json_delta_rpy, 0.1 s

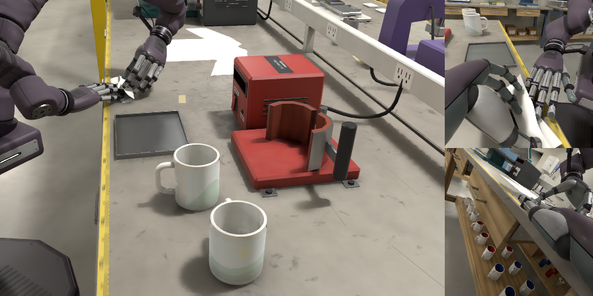R 255 326 823, -15 42 -90, -7 90 43, 32, tips 61 118 83, 27 159 110, 4 171 116, -19 159 113, -41 133 100. L 283 449 913, -39 -52 -76, -73 68 -9, 63, tips 15 7 140, 21 -91 141, 4 -49 140, -12 -92 136, -28 -94 121. Camera 1119 -381 1366, -45 74 -50, 84 54 3

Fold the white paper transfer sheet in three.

{"right": {"position": {"x": 0.2, "y": -0.1, "z": 1.0}, "ring": {"ring_x": 0.5, "ring_y": 1.4, "ring_z": -1.3}}, "left": {"position": {"x": -0.1, "y": 0.4, "z": 0.2}}}
